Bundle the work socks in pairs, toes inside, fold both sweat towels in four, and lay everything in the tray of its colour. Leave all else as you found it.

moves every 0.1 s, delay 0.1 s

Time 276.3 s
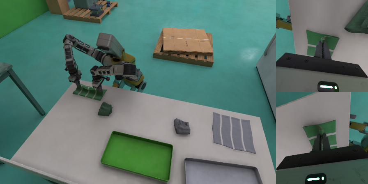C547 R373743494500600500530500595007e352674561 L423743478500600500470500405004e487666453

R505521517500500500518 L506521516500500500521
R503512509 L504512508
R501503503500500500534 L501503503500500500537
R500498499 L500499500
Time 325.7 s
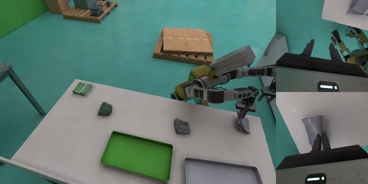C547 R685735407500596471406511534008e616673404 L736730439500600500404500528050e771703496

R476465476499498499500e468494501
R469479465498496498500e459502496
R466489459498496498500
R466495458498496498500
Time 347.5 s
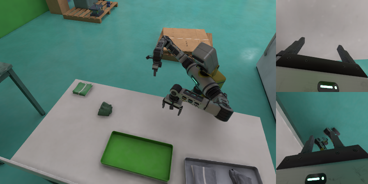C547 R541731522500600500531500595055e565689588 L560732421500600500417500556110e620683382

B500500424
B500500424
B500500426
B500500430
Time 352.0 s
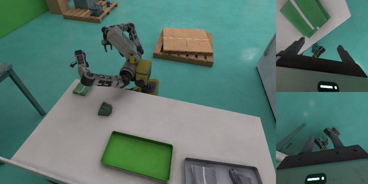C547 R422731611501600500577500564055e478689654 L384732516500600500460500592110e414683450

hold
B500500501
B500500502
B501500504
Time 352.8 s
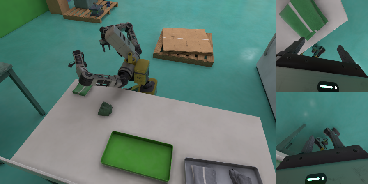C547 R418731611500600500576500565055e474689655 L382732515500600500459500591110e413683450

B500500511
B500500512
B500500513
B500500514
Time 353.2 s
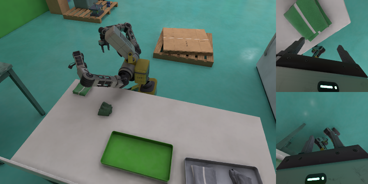C547 R416731609500600500574500567055e470689654 L382732511500600500456500590110e416683447

B500500515
B500500516
B500500517
B500500517
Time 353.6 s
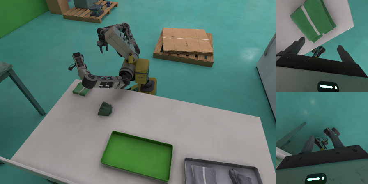C547 R413731605500600500571500571055e464689653 L383732506500600500452500588110e420683444

B500500517
B500500517
B500500517
B500500517
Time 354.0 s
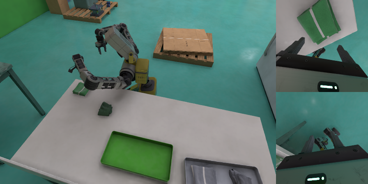C547 R409731601500600500567500574055e458689651 L385732500500600500447500585110e425683440

B500500517
B500500517
B500500516
B500500515
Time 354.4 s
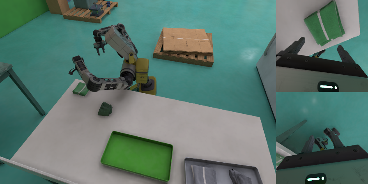C547 R406731596500600500563500578055e452689649 L387732494500600500443500582110e430683437

B500500515
B500500514
B500500513
B500500511
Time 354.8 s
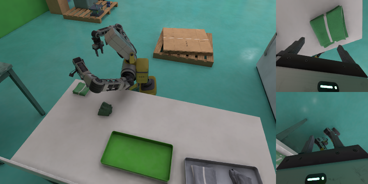C547 R403731592500600500559500581055e447689647 L389732490500600500439500579110e434683434

B500500510
B500500509
B500500508
B500500506
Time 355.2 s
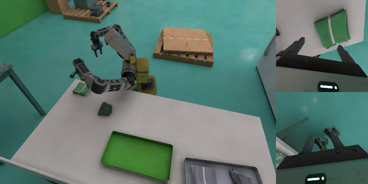C547 R401731589500600500557500582055e443689646 L390732486500600500437500577110e437683432

B500500504
B500500503
hold
hold
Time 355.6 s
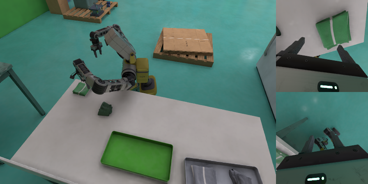C547 R400731588500600500555500583055e442689645 L391732485500600500436500576110e439683431

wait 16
B500500502
B499500509
B499500522
B498500536
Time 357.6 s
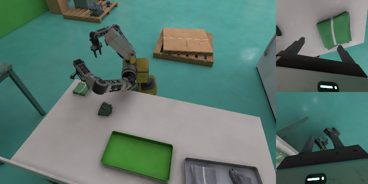C547 R400731587500600500554500584055e441689644 L392732484500600500435500576110e440683430

R499500499 L500500499 B497500549
R500499500 B500500498
R500500500
hold
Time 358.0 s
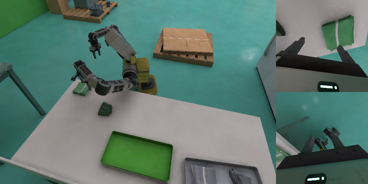C547 R398731583500600500551500586055e437689642 L394732480500600500432500573110e444683429

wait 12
B499500500
B490500500
B476500500
B465500500
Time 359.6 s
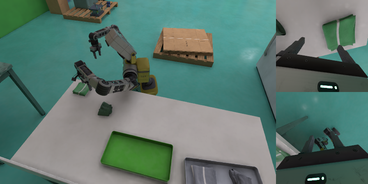C547 R401731583501600500551500586055e438689642 L397732480501600500432500573110e446683429

B465500500
B476500500
B492500503
B501500512
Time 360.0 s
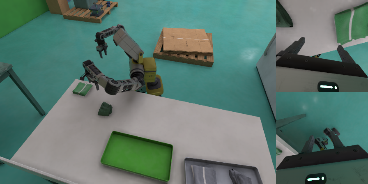C547 R414731584500600500551500586055e452689643 L410732481500600500432500573110e460683430

B503500527
L501500499 B501500543
R500500499 B500500556
B500500564
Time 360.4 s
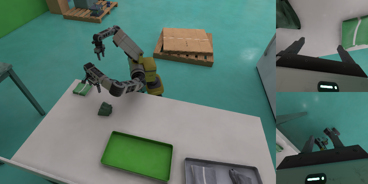C547 R409731574500600500542500591055e444689639 L415732471500600500425500566110e468683426

R500500499 B500500568
B499500568
B499500564
B500500557
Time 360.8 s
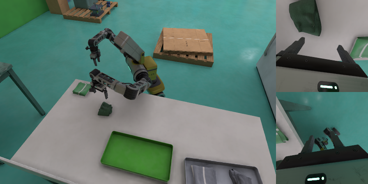C547 R403731553500600500523500597055e424689623 L430732453500600500413500549110e491683420

L500500500 B500500545
B500500531
R500500501 B500500515
L499500501
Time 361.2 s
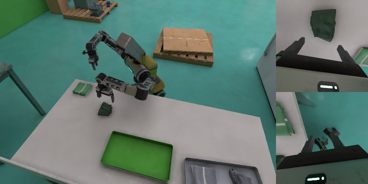C547 R402731539500600500511500599055e413689610 L441732444500600500408500538110e508683418

R500500501
hold
hold
L494500490500496500500
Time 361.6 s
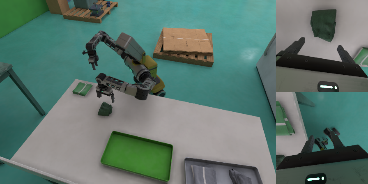C547 R402731540500600500511500599055e412689610 L441732444500600500408500538110e508683419

L489500481500492500500
L488500478500491500500
L489500481500492500500
L493500488500495500500
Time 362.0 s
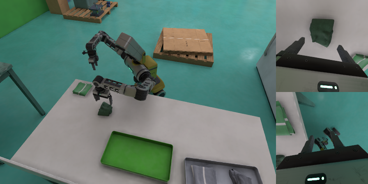C547 R402731540500600500511500599055e412689610 L437732437500600500404500528110e507684418

hold
hold
hold
L501517500500496500500
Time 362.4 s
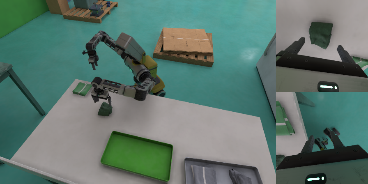C547 R402731540500600500511500599055e412689610 L436732435500600500403500525110e506685418

L501535499500493500500
L501543498500493500500e502512493
L501540499500494500500e501510495
L501532500500496500500
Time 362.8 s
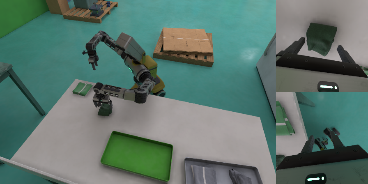C547 R402731540500600500511500599055e412689610 L436747434500600500401500516110e506689416

L501523500500498500465
L501511500
L500503501500500500460
L500503502500501501490
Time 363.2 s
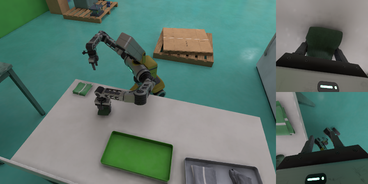C547 R402731540500600500511500599055e412689610 L437754434500600500401500513060e505692415

L500503502500501501490
L500502501500500500490
L500502501500500500490
L501502502500500500490
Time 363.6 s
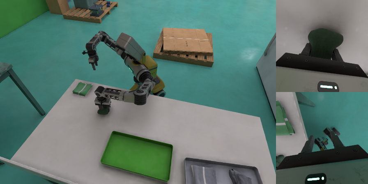C547 R402731540500600500511500599055e412689610 L436754435500600500401500514054e505692415

L501502502501500500490
L500502501501500500490
L500502500500500500490
L500502500500500500490
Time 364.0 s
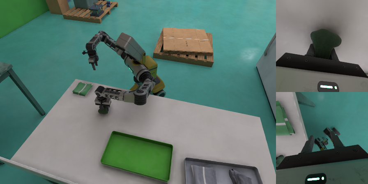C547 R402731540500600500511500599055e412689610 L437754435500600500401500514034e505692415

L500502500500500500490
L500502500500500500490
L500502500500500500490
L500502500500500500490
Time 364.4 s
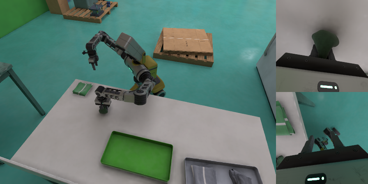C547 R402731540500600500511500599055e412689610 L436754436500600500401500514020e505692415

L500502500501500500490
L500502499501500499491
L500502499500501499491
L500502500500501500491
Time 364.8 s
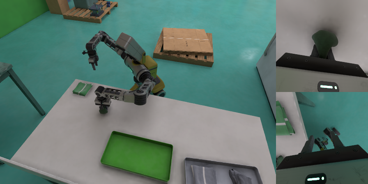C547 R402731540500600500511500599055e412689610 L436754435500600500401500514017e505692415

L501502500500500500500
hold
hold
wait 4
L500489500
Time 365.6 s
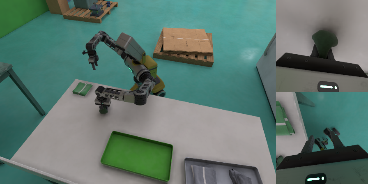C547 R402731540500600500511500599055e412689610 L436754436500600500401500514017e506692415

L501474499
L502460497
L505455494500499500500e508483506
L511464489500494500500
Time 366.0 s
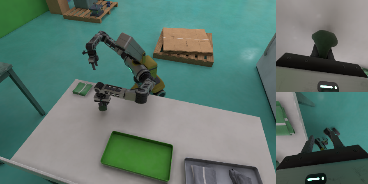C547 R402731540500600500511500599055e412689610 L437742435500600500401500513017e507689416

L517476483500487500500
L519488479500479501500
L520495478500472501500
L523499474500470501500
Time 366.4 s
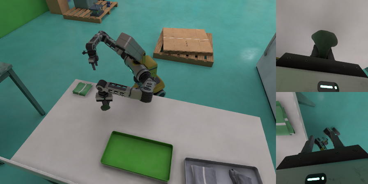C547 R402731540500600500511500599055e412689610 L445732427498600500401498489017e515686416

L526500469500469502500
L529500468501469501500e532510495
L529500468501469501500e530511496
L528500468500469501500e528514496
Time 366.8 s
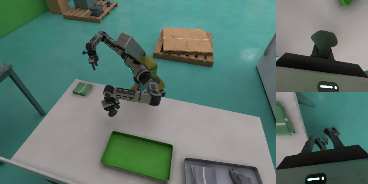C547 R402731540500600500511500599055e412689610 L457732414496600500416497446016e528690413

L529501468500469501500e526515497
L529501468500470501500e524519497
L529500468500470501500e520521497
L529501468500469501500
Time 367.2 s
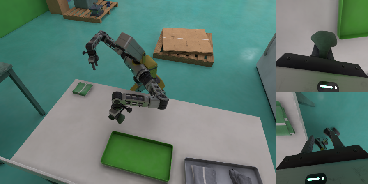C547 R402731540500600500511500599055e412689610 L470732400494600498448496414016e540698412

L528500468500469501500
L528500468500469501500
L529500467500469501500
L529501467500469501500
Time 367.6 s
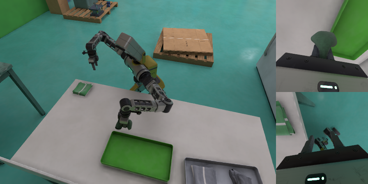C547 R402731540500600500511500599055e412689610 L482733386493600496493496400016e547706411

L529501468500469501500
L529500468500469501500
L529500468500469501500
L529500468500470501500
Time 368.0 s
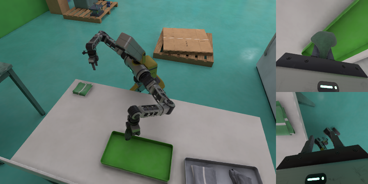C547 R402731540500600500511500599055e412689610 L496733372494600494539497408015e552711412

L529500468500470501500
L529500468500469501500
L528500468499469501500
L525501471499469501500
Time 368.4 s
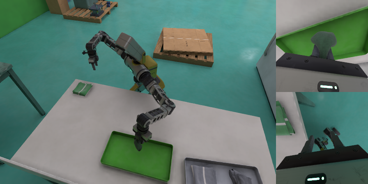C547 R402731540500600500511500599055e412689610 L509733358495600492576499435015e552712412

L521502475500470501500
L518507477500475501500
L515513477499482500500
L511525478499490500500
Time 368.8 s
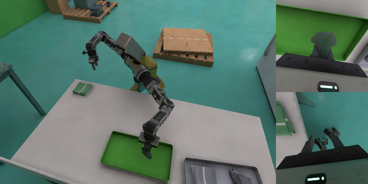C547 R402731540500600500511500599055e412689610 L518736347497600491595500469015e550710411

L506534480
L502533486
L499525491500499500535
L499513496
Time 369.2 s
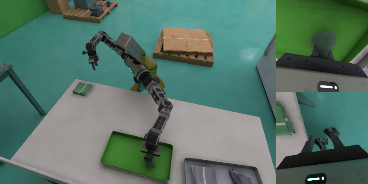C547 R402731540500600500511500599055e412689610 L521749340498599490597500474015e548712411

L499503499499499500540
L499498500499500501540
L500497500500500501540
L500498500500500500512
